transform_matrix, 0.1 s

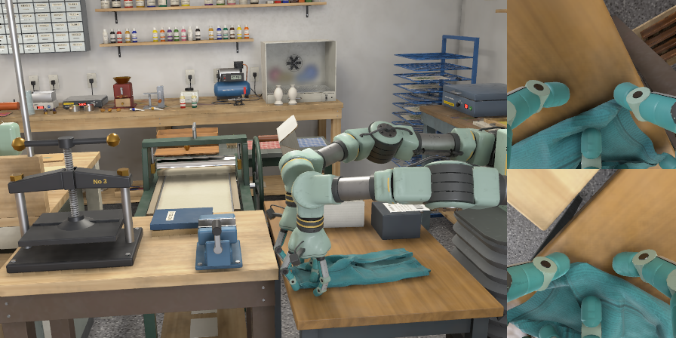R 655 -18 18, 0 12 -99, -97 -23 -3, 40, tips 0 -28 146, 24 14 146, -24 14 147. L 651 98 18, 0 -11 -99, 100 -1 0, 42, tips 0 29 147, 25 -14 147, -25 -14 147. Base. Camera 852 1243 622, -7 -96 -27, -100 8 -3
right matrix: 0.235 -0.972 0.001 0.655 -0.964 -0.233 0.123 -0.018 -0.120 -0.030 -0.992 0.018; gripper: 0.040; thumb: 0.000 -0.028 0.146; index: 0.024 0.014 0.146; middle: -0.024 0.014 0.147
left matrix: 0.006 1.000 -0.001 0.651 0.994 -0.006 -0.111 0.098 -0.111 -0.001 -0.994 0.018; gripper: 0.042; thumb: 0.000 0.029 0.147; index: 0.025 -0.014 0.147; middle: -0.025 -0.014 0.147
base: 0.000 0.000 0.000

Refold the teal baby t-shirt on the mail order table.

right matrix: 0.236 -0.972 0.000 0.653 -0.964 -0.234 0.123 -0.016 -0.120 -0.029 -0.992 0.014; gripper: 0.031; thumb: 0.000 -0.023 0.145; index: 0.018 0.010 0.144; middle: -0.018 0.010 0.144
left matrix: 0.006 1.000 -0.001 0.650 0.994 -0.006 -0.111 0.096 -0.111 0.000 -0.994 0.015; gripper: 0.036; thumb: 0.000 0.026 0.146; index: 0.021 -0.012 0.145; middle: -0.021 -0.012 0.145
